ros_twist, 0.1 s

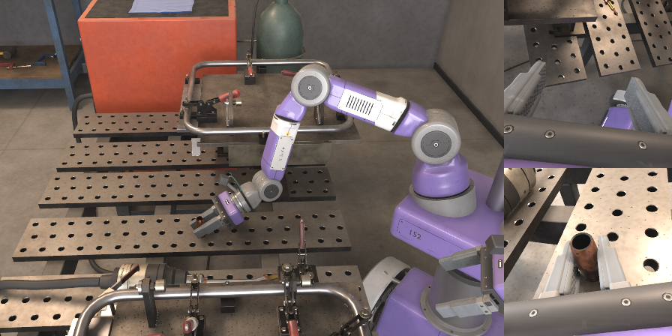R 454 -590 28, 82 -40 -41, -44 -90 1, 24. L 399 38 240, 22 -72 -66, -91 -39 11, 94. Camera 1073 171 916, -60 -55 -58, -67 74 0

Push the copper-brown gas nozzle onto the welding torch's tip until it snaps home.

right_twist: {linear: {x: 0.001, y: 0.008, z: 0.070}, angular: {x: 0.01, y: 0.00, z: 0.04}}
right_gripper: {position: 0.000}
left_twist: {linear: {x: 0.000, y: 0.000, z: 0.000}, angular: {x: 0.00, y: 0.00, z: 0.00}}
left_gripper: {position: 0.094}
